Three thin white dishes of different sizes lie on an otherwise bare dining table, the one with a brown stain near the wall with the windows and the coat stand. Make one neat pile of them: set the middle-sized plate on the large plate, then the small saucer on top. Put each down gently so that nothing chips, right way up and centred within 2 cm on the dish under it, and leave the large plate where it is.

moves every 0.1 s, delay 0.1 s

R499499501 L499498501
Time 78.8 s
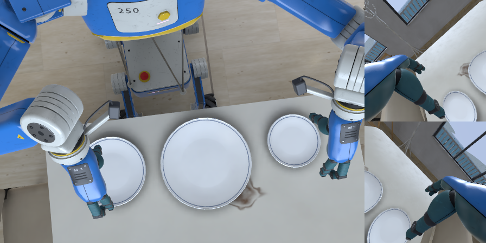C584 R464684240497600501519502402096t515488623i521606624m504606625e390682260 L574688257499600500477499597096t515512623i521394624m504394625e605701322

B497502500
B489506498
B477512496
B466518495
B458523494
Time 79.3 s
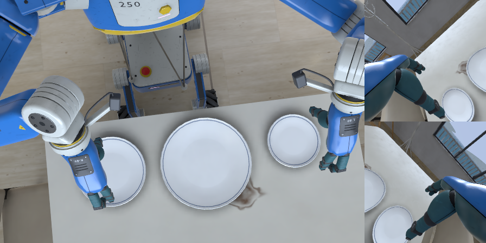C584 R464685246497600502518502402096t515488623i521606624m504606625e391682266 L574688262500600501478499598096t515512623i521394624m504394625e606701327

B451527493
B446530493
B444531492
L501499502 B445530492
B447528493
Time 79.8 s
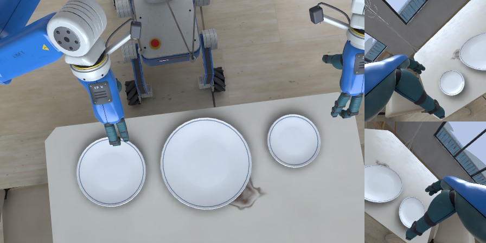C584 R472684278497600501515502401096t515488623i521606624m504606625e398682297 L582688291499600501481499598096t515512623i521394624m504394625e614701352

B452525494
B460521494
B470517495
B480511497
B491505499
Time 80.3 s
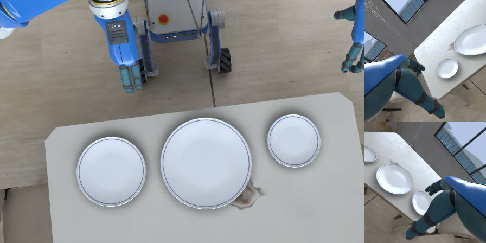C584 R478684302497600501513502401096t515488623i521606624m504606625e404682324 L588688313499600500483500598096t515512623i521394624m504394625e622701374

hold
hold
hold
hold
hold
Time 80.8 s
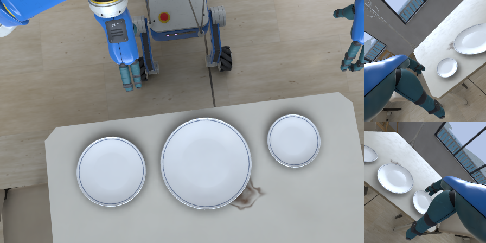C584 R477684302497600502513502401096t515488623i521606624m504606625e405682327 L588688313500600501483499599096t515512623i521394624m504394625e623701376

hold
hold
hold
hold
hold
R497505498497501500500t500510501i500490501m500489500e491498505 L497503500497499499500t500490501i500510501m500511500e502502504
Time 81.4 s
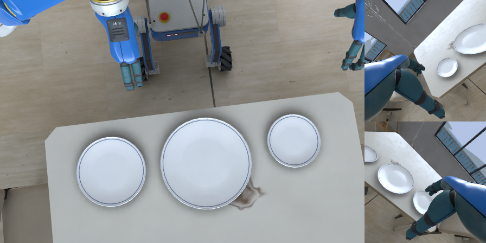C584 R478684302497600502513502401096t515488623i521606624m504606625e405682327 L588688313499600501483499598096t515512623i521394624m504394625e623701377

R494512495494501500500t500511501i500488501m500488500e481496512 L494508499495499499500t500489501i500512501m500512500e504504510
R490520492489502500500t500513501i500487500m500488500e471495519 L489514498491498498500t500487501i500513500m500512500e507506517
R487526489486503499500t500512500i500489500m500488500e470501522 L486518497488497497500t500488500i500511500m500512500e509505522
R484535486483504499500t500512500i500488500m500488500e471514523 L483524496485497496500t500488500i500512500m500512500e508509525
R483540483481504499500t500512500i500488500m500488500e474523523 L481527494484497496500t500488500i500512500m500512500e504516521
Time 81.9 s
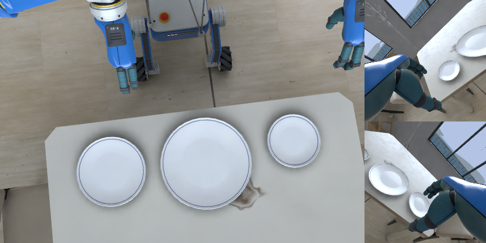C584 R475692298497599489510489401073t515503625i521590625m504591625e395681333 L585693312503599490480511597074t515497625i521410625m504409625e625703383

R483543482480504500500t500511500i500488500m500488500e478529523 L480530493483497496500t500488500i500512500m500512500
R484543482479504500500t500510500i500488500m500488500e482535523 L480531493482496496500t500490500i500512500m500512500
R485542482479504499500t500509500i500488500m500488500 L481531492482496496500t500491500i500512500m500512500e490535513
R485543482479504499500t500509500i500488500m500488500 L482530492482497496500t500491500i500512500m500512500e486540511
R485544481479505500500t500510500i500495500m500489500 L484531492482496496500t500490500i500505500m500511500
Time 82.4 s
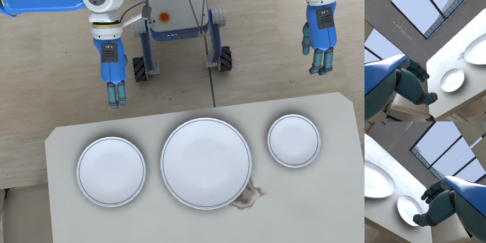C584 R468711289496592460504460408040t515518625i521573625m504574625e385695344 L577707307511593465476536590041t515482625i521427625m504426625e624714391

R486544480478505500500t500511500i500494500m500494500 L486531491482496496500t500489500i500506500m500506500
R488544480478505500500t500503499i500496499m500498499e502538516 L488532490482496496500t500497499i500504499m500502499
R489544481479504500500t501515495i499486496m500494497e506537514 L489531490482496496500t501485495i499514496m500506497
R492538484481504500500t500505499i500497499m500498499e509534510 L491528491484497496500t500495499i500504499m500502499
R495532487484503500500t501516495i500492497m500495498e511529507 L494523492487498497500t501485495i500508497m500506498
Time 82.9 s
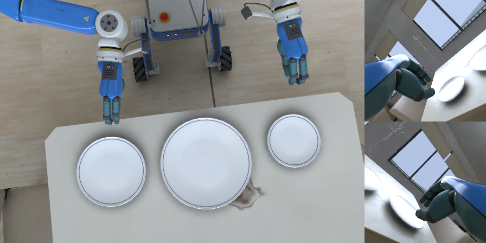C584 R461735276492570429496428430013t515532623i521559624m504561624e384713353 L570724300521576438474565571014t516468623i521441624m504439624e616732398

R498522490488502500500t503522491i500488495m500493498 L497517493490498498500t502479491i500511495m500507497
R499514493492501500500t500497501i500502501m500501501 L499511496493498498500t500503501i500498501m500499501
R500506496t499488504i500508503m500505502 L500505498t499512504i500492503m500495503
R500501499
Rm500503501 Lm500497501
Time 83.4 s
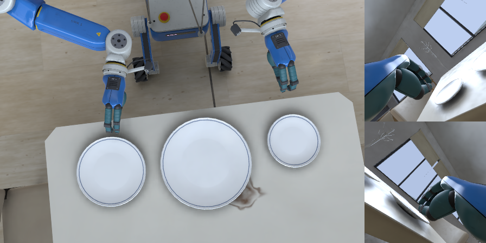C584 R459746271490556418494417444003t516539622i521557624m504558624e388723356 L568732296526565428475576560004t516461622i521444624m504442624e611740402

Lt500502501
hold
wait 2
R500497501 L500497502
hold
R500497501
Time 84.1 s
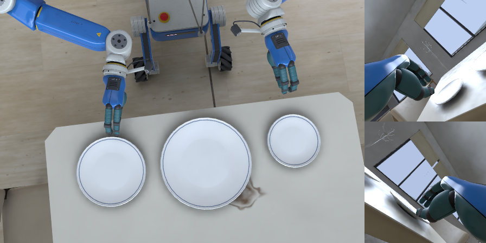C584 R459746271490556418494417444014t515532624i521561625m504561625e388723355 L568732296526565428475576560014t515468624i521439625m504439625e611739402

hold
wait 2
R500500501
R499502500
R499504500
R499505499
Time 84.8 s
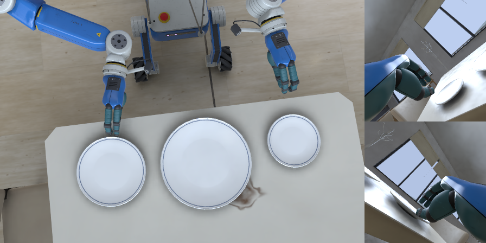C584 R459746270490556418494417444014t515532624i521561625m504561625e388723356 L568732297526565428475576560014t515468624i521439625m504439625e611739402

R499505499
R499505499
R499505500
R499505500
R499505500
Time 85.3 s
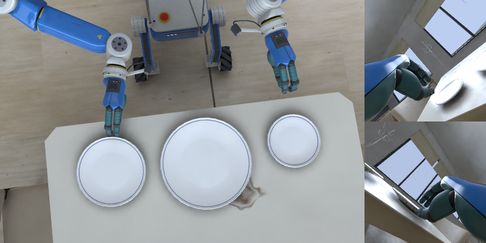C584 R459749270490556418494417444014t515532624i521561625m504561625e388724356 L568732297526565428475576560014t515468624i521439625m504439625e611739402

R500505501
R500505501
R500504501
R500498501
Rt500498501
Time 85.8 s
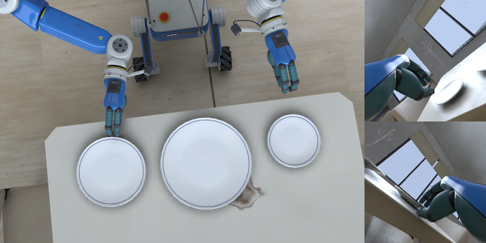C584 R459752270490556418494417444011t515535623i521561625m504561625e389726357 L568732297526565428475576560014t515468624i521439625m504439625e611739402

R500497500t500497501
hold
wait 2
R498499479t500498501
R497500462
R497500467
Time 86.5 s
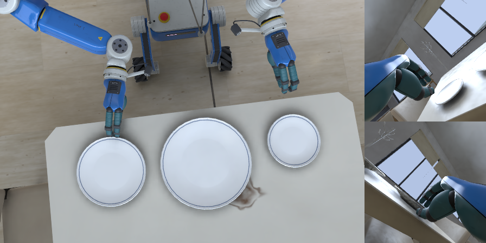C584 R459751267490556418494417444013t515533624i521561625m504561625e390725356 L568732297526565428475576560014t515468624i521439625m504439625e611739402

R498500486
hold
hold
hold
R499501501t499500500i500495500m500496500
R499501502
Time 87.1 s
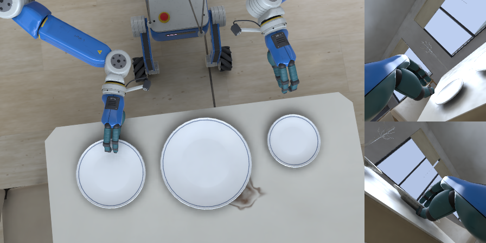C584 R458751259490556418494417444013t516533625i521561625m504561625e392725353 L568732297526565428475576560014t515468624i521439625m504439625e611739402

R499500501t499500500i500495500m500495500
R499496500498500500500t499499500i500495500m500495500
R499491500492501501500i500495500m500495500e502501498
R500487501484501502500i500495500m500495500e505504498
R500482500480500503500t500506499i500497499m500500499
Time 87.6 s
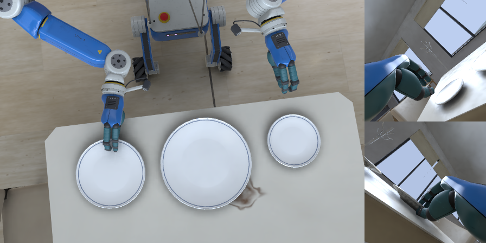C584 R458751259489553416494415447006t515532625i521554626m504554625e392726353 L568732297526565428475576560014t515468624i521439625m504439625e611739402

R500478499479500503500t502519494i499490495m500497498
R500475497478500502500t504533486i498482490m501493495
R501474496479500502500t505539478i498476485m501489493
R504470497486499502500m501489494
R509468500t505536480i497474484m500487493
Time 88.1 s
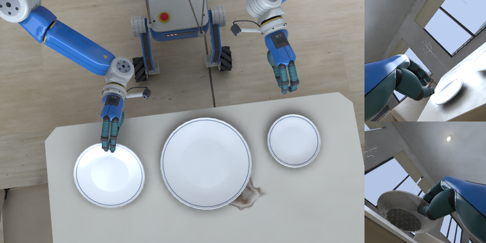C584 R457740257488521403497402480000t515539623i521551625m505552624e396728352 L568732296526565428475576560014t515468624i521439625m504439625e611739402

R522470504498498500500m499486492e505494490
R536476506499496499500m498485491e513498487
R546483507499494500500e520504485
R550490507499494500500e525508486
R550495507499494500500e527510487
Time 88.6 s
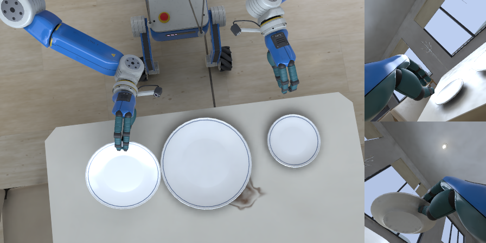C584 R470728258493516402498401484000t514540623i521550624m506553625e400727347 L568732297526565428475576560014t515468624i521439625m504439625e611739403

R550496507499494500500e529509487
R549499508499494500500e530509488
R549500508499494500500t507535481i497474485m498484491e532508489
R550502507499494500500e534508491
R549503507499494500500e534507492
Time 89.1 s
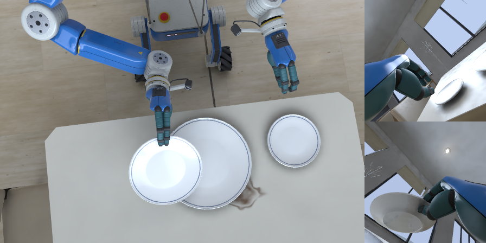C584 R495728261502516401500401484000t515540623i521550624m507553625e415732341 L568732296526565428475576560014t515468624i521439625m504439625e611740402

R543505506499494500500e531506493
R536505506500495500500e526504495
R526504504500497500500
R518502504
R509500503
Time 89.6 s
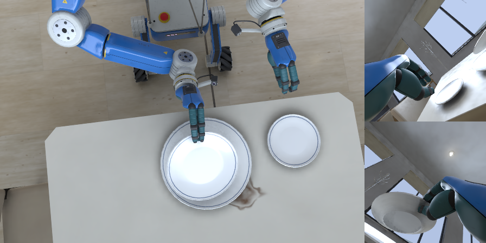C584 R516731263510516402501401484000t515539623i521550625m504553625e429734338 L569732296526565428475576560014t515468624i521439625m504439625e611739402

hold
hold
hold
hold
hold
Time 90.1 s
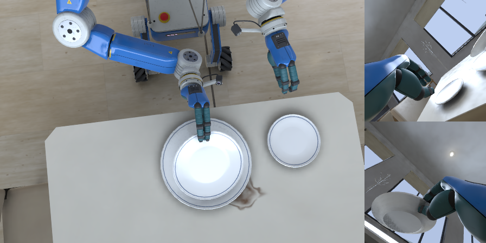C584 R518732264510516402501401484000t515539623i521550625m504553625e431735338 L569732297526565428475576560014t515468624i521439625m504439625e611739403

R498498501
Rt508534481m501484490
hold
hold
R500503502
R500509503
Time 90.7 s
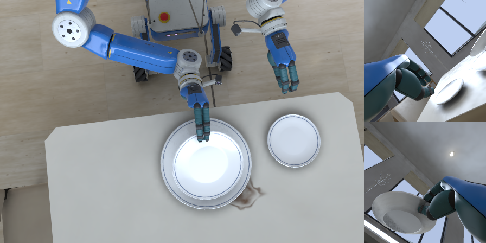C584 R518732264511516402501401484000t515539623i521550625m504552625e431735338 L569732297526565428475576560014t515468624i521439625m504439625e611739403

R500512503
R499511503
R499510504501500500500
R498511505505500500500
R499511505511500501500
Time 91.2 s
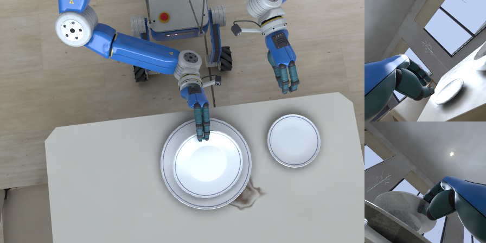C584 R518738265511517402502401484000t515539623i521550625m504552625e432737340 L569732297526565428475576560014t515468624i521439625m504439625e611739403

R499512504516500502500
R499512503519500503500e493501502
R499512502519500503500e495499500
R499509501519500502500e497498498
R499507500519500502500t504527488i498481490m501490494e498497498
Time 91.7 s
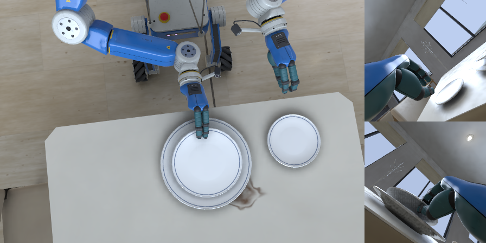C584 R518745267509542410505409459000t516538623i521549624m504550623e429738341 L569732297526565428475576560014t515468624i521439625m504439625e611739403

R499501499517500502500t501510496i499494497m500497498
R499497499515500502500t500500499i500502500m500502500
R499497499514500502500t500499499i500505501m500505501
R500498499512500501500t501498499i501507501m500506501
R500498500508500501500t500496500i500511501m500510502
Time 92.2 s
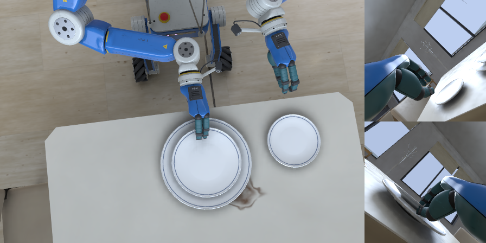C584 R518748267508565425508424435002t516534624i521551624m504551623e429737340 L569732297526565428475576560014t515468624i521439625m504439625e611739403

hold
Rt499497500
Rt499499500
hold
Rt499500501m500501501
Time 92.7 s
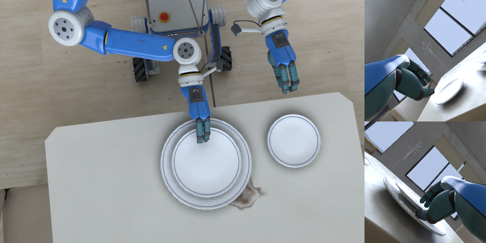C584 R518748267507571430509429430017t515529624i521562625m504560625e429736339 L569732297526565428475576560014t515468624i521439625m504439625e611739403

R499498503
R498498505t499501501
R498498506
R498497506
R498497506
R498497506t500501499
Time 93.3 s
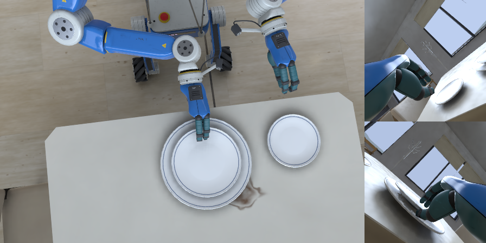C584 R518747269507571430509429430016t515530625i521562625m504561626e429736340 L569732297526565428475576560014t515468624i521439625m504439625e611739403

R499498505
R499498506
R499497506
R499497506
R499497505t500502500e499499499
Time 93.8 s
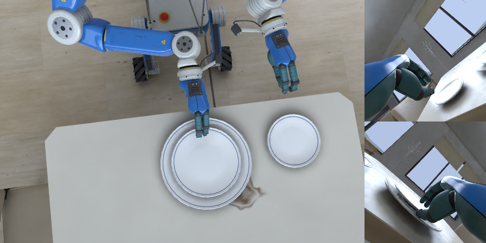C584 R517747271507571430509429430016t515531624i521562625m504561626e428737340 L569732297526565428475576560014t515468624i521439625m504439625e611739403

R499497506e499499499
R498495508e498499500
R496491511e496500501 L500500499
R492487514e493499502 L500503497499500499500
R484483517e485498504 L501506494498500499500
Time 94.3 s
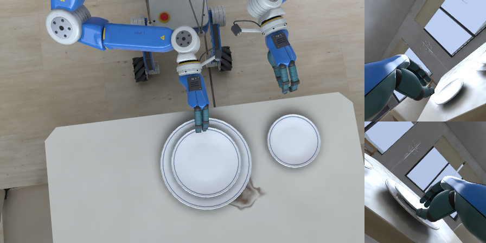C584 R517745275507571430509429430014t515533624i521562625m504561626e427737341 L569732296526565428475576560014t515468624i521439625m504439625e611739402

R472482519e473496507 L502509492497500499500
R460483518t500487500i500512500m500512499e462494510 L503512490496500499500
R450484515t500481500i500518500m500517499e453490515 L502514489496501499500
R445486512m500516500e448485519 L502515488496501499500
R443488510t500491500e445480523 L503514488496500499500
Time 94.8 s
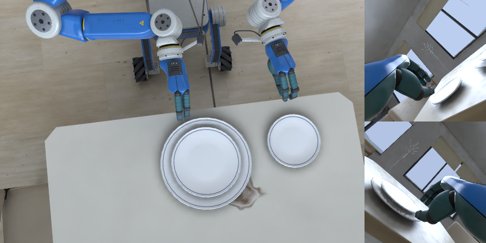C584 R502738282507571430509429430033t515523624i521571625m504571625e412734345 L570737292526561425477579556014t515468624i521439625m504439625e610741403

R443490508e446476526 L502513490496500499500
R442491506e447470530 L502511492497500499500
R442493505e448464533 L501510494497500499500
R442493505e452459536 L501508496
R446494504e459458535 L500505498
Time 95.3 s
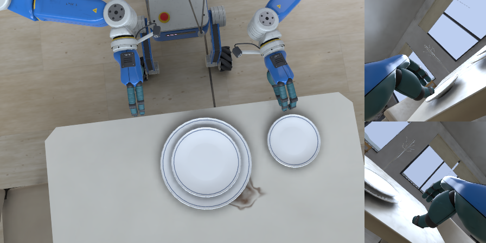C584 R473733286507571430509429430051t515514624i521580625m504579625e385721358 L572744286527556422478583551014t515468624i521439625m504439625e607743403

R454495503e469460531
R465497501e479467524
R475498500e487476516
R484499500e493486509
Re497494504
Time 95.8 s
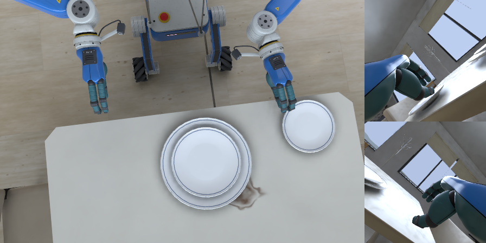C584 R453732286507571430509429430051t515514624i521580625m504580625e370703372 L571746286527555421478583551014t515468624i521439625m504439625e606744403

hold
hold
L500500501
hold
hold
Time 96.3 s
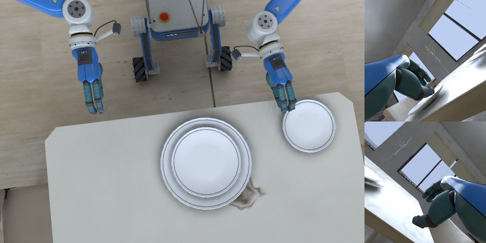C584 R451732286507571430509429430051t515514624i521580625m504580625e369701373 L571746286527555421478583551014t515468624i521439625m504439625e606744403

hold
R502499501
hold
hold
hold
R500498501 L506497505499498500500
